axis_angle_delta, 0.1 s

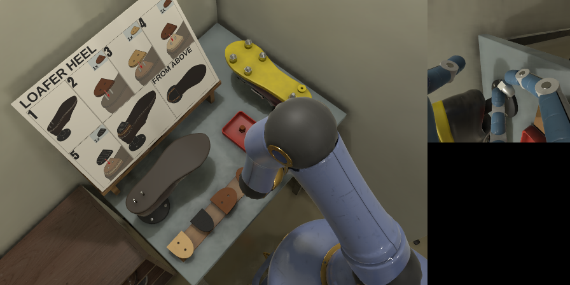R 346 -198 55, 1 -82 -58, 50 50 -71, 43, tips 0 -54 147, 14 9 147, -15 8 147. Base. Camera 206 227 1008, 30 -26 -92, -74 -68 -5

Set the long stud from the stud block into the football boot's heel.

position: 0.3 0.3 0.9; rotation: 0.94 -0.21 -0.27 7.7; gripper: 2.7; thumb: 0.0 0.0 0.0; index: -0.7 -0.1 -0.2; middle: 0.6 -0.1 -0.3
base: 0.0 0.0 0.0
